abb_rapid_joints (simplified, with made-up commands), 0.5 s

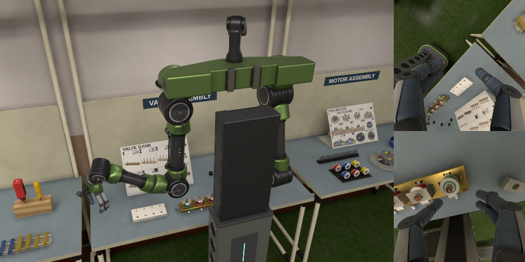R joints -6 -20 102 40 -78 101, 309 -125 913, -10 0 -100, -18 -98 1, 62, tips 0 -41 146, 12 38 147, -12 38 147. L joints 93 -4 127 33 -97 134, 122 581 1138, 0 0 -100, 82 57 0, 60, tips 0 39 145, 12 -38 146, -12 -38 147. Torso joints 843. Base. Camera -1059 483 2111, 84 -26 -48, -30 -95 0
T_ROB_R: MoveAbsJ [-5.9,-20.4,102.5,40.0,-77.7,100.9], v10, fine, tool0;
T_ROB_R: g_MoveTo 62.0;
T_ROB_R: Set_thumb [0.0,-40.6,145.8];
T_ROB_R: Set_index [11.5,38.4,146.8];
T_ROB_R: Set_middle [-11.5,38.5,147.1];
T_ROB_L: MoveAbsJ [92.9,-4.1,126.7,33.3,-97.2,133.7], v10, fine, tool0;
T_ROB_L: g_MoveTo 60.0;
T_ROB_L: Set_thumb [0.0,39.4,145.3];
T_ROB_L: Set_index [11.5,-37.7,146.2];
T_ROB_L: Set_middle [-11.5,-37.6,146.5];
Set_torso [843.2];
Set_base [0.0,0.0,0.0];

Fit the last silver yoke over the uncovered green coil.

T_ROB_R: MoveAbsJ [30.9,-19.3,97.8,38.8,-91.6,88.2], v300, fine, tool0;
T_ROB_R: g_MoveTo 61.4;
T_ROB_R: Set_thumb [0.0,-40.3,145.8];
T_ROB_R: Set_index [11.5,39.3,146.8];
T_ROB_R: Set_middle [-11.5,38.4,147.1];
T_ROB_L: MoveAbsJ [92.9,-4.1,126.8,33.3,-97.2,133.7], v10, fine, tool0;
T_ROB_L: g_MoveTo 60.3;
T_ROB_L: Set_index [11.5,-37.1,146.2];
T_ROB_L: Set_middle [-11.5,-37.9,146.6];
Set_base [-0.2,0.0,0.0];
